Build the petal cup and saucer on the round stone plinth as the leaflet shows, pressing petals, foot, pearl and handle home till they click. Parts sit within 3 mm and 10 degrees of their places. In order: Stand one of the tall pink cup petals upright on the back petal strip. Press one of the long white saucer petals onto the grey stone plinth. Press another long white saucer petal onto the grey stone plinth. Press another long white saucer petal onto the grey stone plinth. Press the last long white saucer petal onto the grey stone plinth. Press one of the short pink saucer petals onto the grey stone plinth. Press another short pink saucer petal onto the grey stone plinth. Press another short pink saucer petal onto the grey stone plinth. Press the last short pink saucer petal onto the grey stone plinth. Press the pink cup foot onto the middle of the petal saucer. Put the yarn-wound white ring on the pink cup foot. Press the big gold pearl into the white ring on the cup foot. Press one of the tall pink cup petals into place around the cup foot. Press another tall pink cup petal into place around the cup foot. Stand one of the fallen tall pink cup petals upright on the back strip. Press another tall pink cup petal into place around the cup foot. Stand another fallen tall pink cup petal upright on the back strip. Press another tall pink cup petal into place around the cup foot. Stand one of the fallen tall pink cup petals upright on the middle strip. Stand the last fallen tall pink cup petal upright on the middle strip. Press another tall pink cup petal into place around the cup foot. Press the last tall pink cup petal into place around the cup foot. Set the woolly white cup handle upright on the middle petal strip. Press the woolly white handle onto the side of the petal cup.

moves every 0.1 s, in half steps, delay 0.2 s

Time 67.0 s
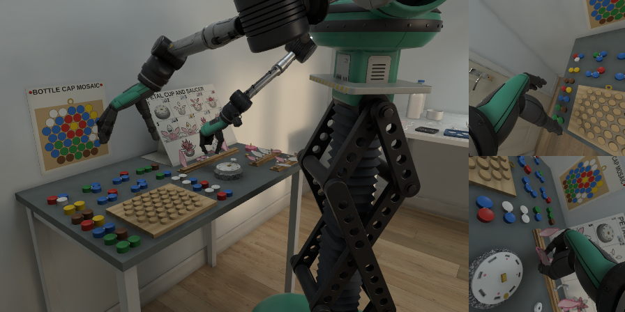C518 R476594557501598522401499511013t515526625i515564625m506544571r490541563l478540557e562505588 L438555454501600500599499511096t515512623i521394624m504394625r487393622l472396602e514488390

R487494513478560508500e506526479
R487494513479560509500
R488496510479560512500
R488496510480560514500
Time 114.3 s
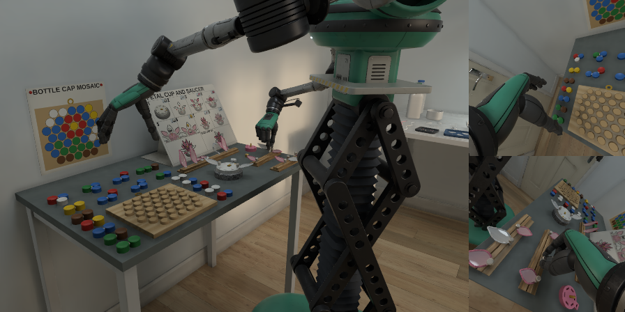C518 R537602593504600494444497417001t515535625i516557626m507544568r490541560l478540554e594521562 L438555454501600500599499511096t515512623i521394624m504394625r487393622l472396602e514488390

R502500499e517438564
R503500497e507436565
R503498497498500501500e497434562
R503500500e487436560
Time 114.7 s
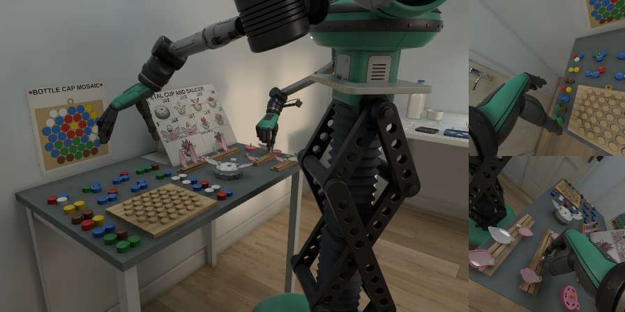C518 R537602593504600494444498417001t515535625i516557626m507544568r490541560l478540554e598508575 L438555454501600500599499511096t515512623i521394624m504394625r487393622l472396602e514488390

R503500500e479440556
R503500500e474444550
R502492499e483458532
R500486497
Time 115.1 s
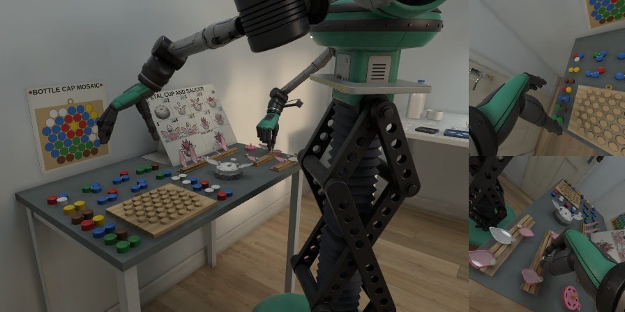C518 R537602593504600494444497417001t515535625i516557626m507544568r490541560l478540554e594496586 L438555454501600500599499511096t515512623i521394624m504394625r487393622l472396602e514488390

R491478489498502501500
R483474483500504500500e519498492
R473472473500516500500e535506479
R464472462501530502500e546514467
